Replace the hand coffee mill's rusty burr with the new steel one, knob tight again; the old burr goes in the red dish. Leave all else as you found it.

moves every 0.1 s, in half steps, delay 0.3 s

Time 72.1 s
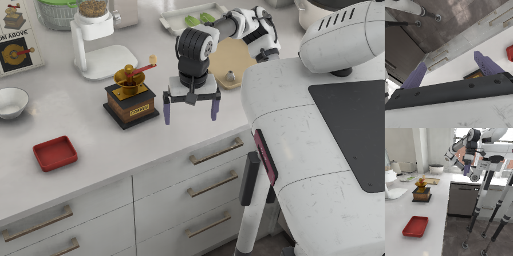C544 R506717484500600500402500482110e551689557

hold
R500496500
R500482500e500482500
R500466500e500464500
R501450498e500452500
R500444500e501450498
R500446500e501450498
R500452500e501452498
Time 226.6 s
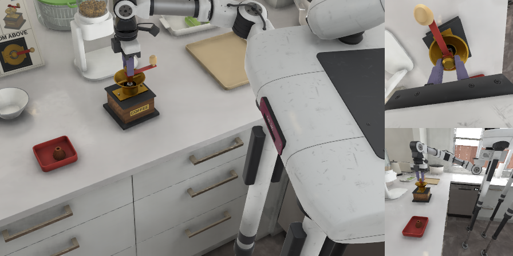C544 R458737560500600500532500405027e548689565

R505498497499612498500e504478493
R505498497498610499500
R506498495500610500500e502498501
R504498495500612500500
R504498495498608499500
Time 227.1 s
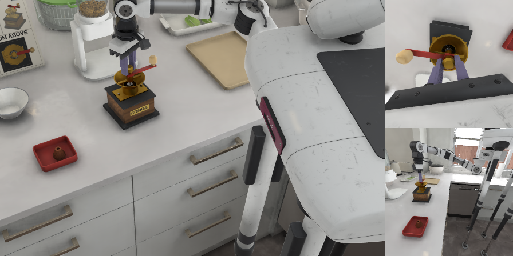C544 R458737561500600500438500422027e549685564

R502498494498596499500e500500500
R502498494498588499500
R501498496498586499500
R501498496500586500500
R501498496500586500500
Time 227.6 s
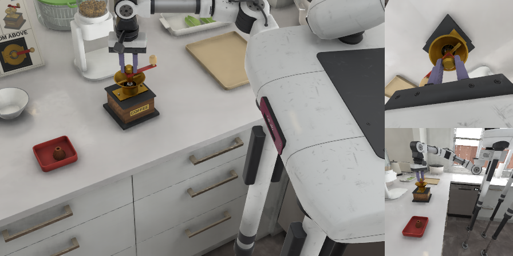C544 R459737561500600500401500511027e549684564

R501498496500570500500
R501498496500540500500
hold
hold
R500500500500500500500
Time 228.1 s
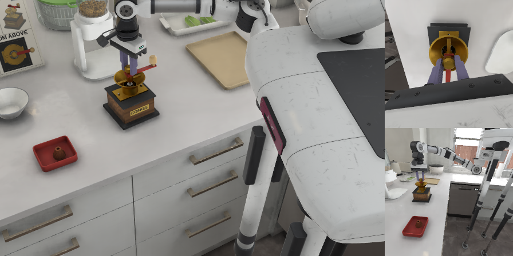C544 R459737560500600500429500570027e549682563

hold
hold
hold
R502500501500500500533
hold
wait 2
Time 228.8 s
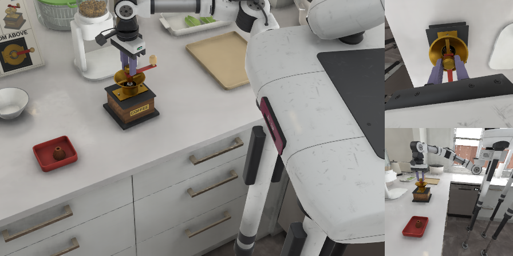C544 R459737560500600500430500572027e549682563

hold
hold
hold
hold
R501476496
R504452493
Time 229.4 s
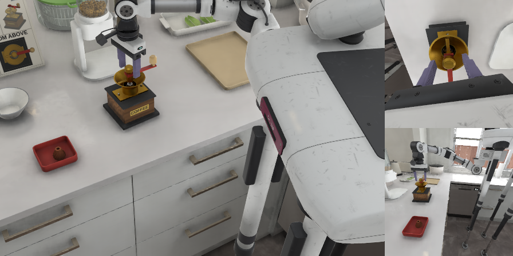C544 R459737561500600500431500572060e549682563

R518426489e513486500
R538418484500502500500
R567430470
R589450453
R595464446
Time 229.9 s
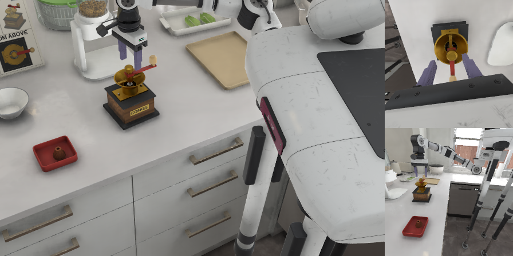C544 R461726559500600500430499572060e550680563

R588468449
R569474458e561476497
R551480467
R528488481
hold
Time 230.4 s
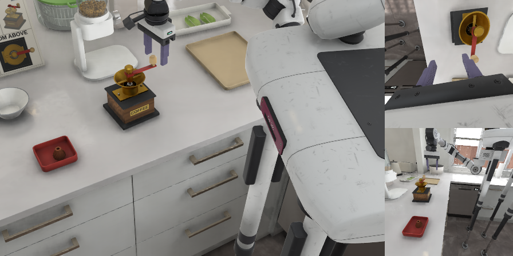C544 R483714548499600501431499572060e568673565

R500502500498500499500
hold
hold
hold
hold
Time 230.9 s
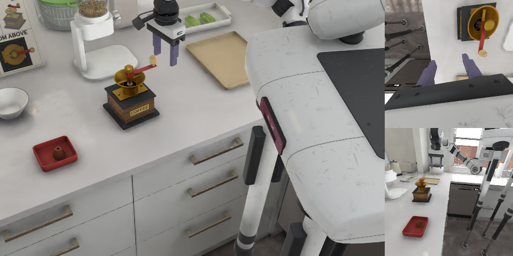C544 R488712544500600500431499572060e574670564

hold
hold
hold
hold
hold
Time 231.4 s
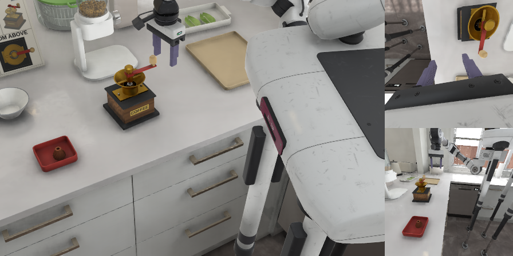C544 R488712544500600500431500572060e574670564

hold
hold
hold
hold
hold
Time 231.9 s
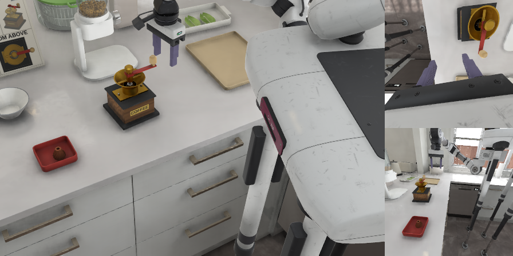C544 R488712544500600500431500572060e574670564

done
